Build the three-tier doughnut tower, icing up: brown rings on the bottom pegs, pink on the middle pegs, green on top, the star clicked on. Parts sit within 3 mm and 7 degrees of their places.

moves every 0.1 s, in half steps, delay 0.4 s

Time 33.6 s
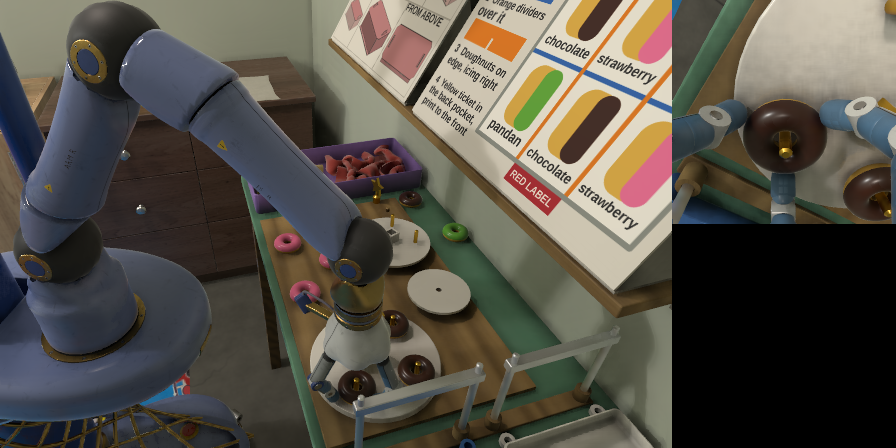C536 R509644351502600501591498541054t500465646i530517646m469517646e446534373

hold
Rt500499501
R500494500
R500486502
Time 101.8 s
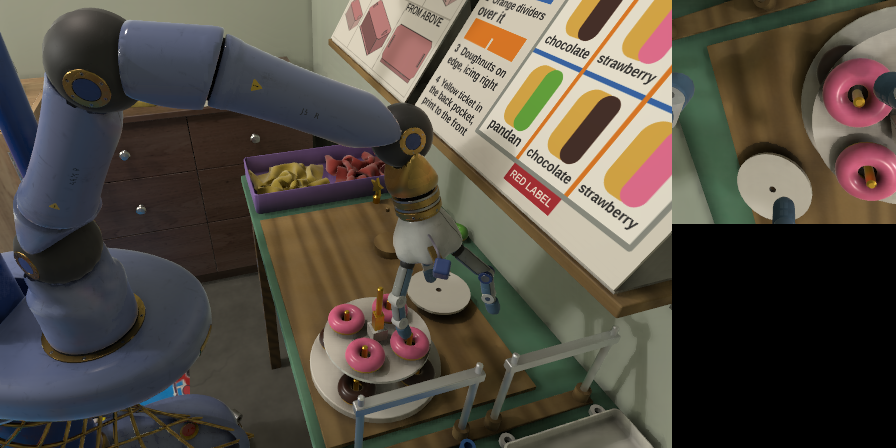C536 R541617369531594485415534540129t500428647i563536647m437536647e445534366

R513556565496508484500
R510556543499506490500
R507546523499504496500
R507532507
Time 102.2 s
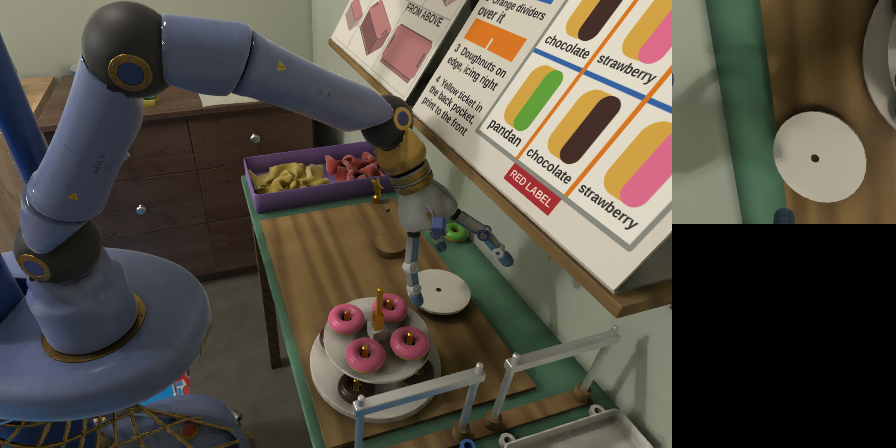C536 R549620389547585477423552536142t500418647i571541646m429541646e449535379

R504516499500502498500
hold
hold
hold
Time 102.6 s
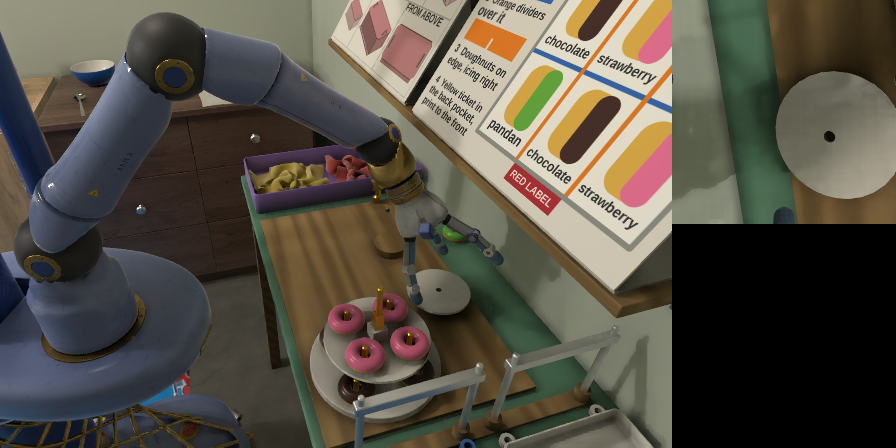C536 R551632400552581474428558538142t500418647i571541646m429541647e455540387

R506514497
R511528494498498502500
R511530492
R507522493
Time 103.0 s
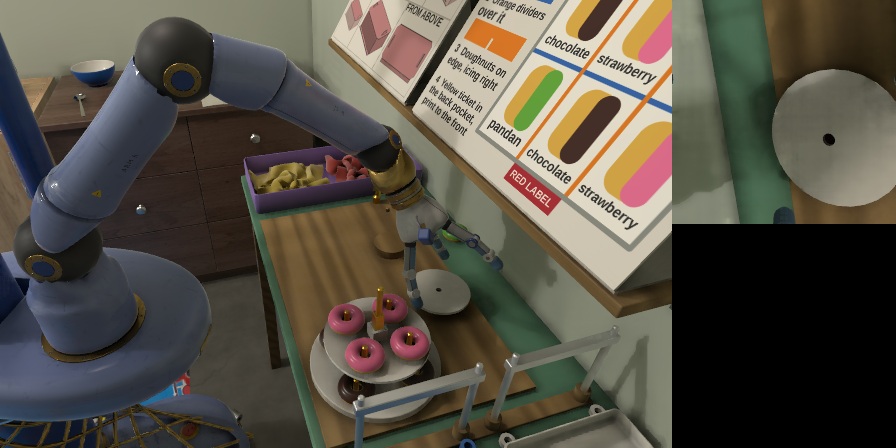C536 R552634400552581473429559539142t500418647i571541646m429541647e456541388

R504512497
R502504500
hold
hold
